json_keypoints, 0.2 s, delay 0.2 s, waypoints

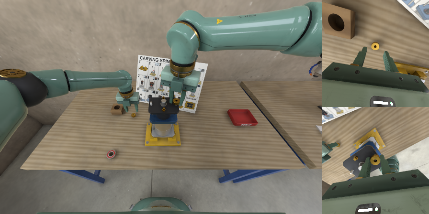R 451 -58 262, 0 0 -100, -34 -94 0, 27. L 574 171 64, -1 0 -100, 1 -100 0, 48. Base. Head 0 48. Camera 163 0 546, 67 0 -74, 0 -100 0
{"right": {"points": [451.2, -58.3, 381.8, 459.2, -36.2, 261.8, 443.2, -80.2, 261.7]}, "left": {"points": [574.9, 171.1, 183.8, 574.3, 137.3, 63.7, 573.5, 205.3, 63.8]}, "base": [0.0, 0.0, 0.000], "head": [0.001, 0.839]}

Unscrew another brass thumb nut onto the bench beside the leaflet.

{"right": {"points": [452.0, -58.3, 383.7, 447.4, -49.3, 263.8, 455.9, -67.4, 263.7]}, "left": {"points": [574.0, 171.1, 183.2, 574.3, 137.4, 63.1, 573.5, 205.4, 63.3]}, "base": [0.2, -0.3, 0.000]}
